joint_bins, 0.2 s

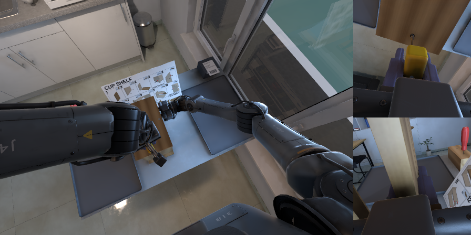R joints 42 20 -84 47 -8 62 37, 506 11 220, 3 100 1, 100 -3 0, 20. L joints 137 1 -132 127 -33 18 -146, 330 34 434, 0 0 -100, 12 -99 0, 26. Torso joints 657. Base. Camera 209 -21 962, 30 -13 -94, -40 -92 0

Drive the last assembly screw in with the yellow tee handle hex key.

128 128 128 128 128 128 128 0 122 133 135 128 116 128 198 0 128 128 128 128
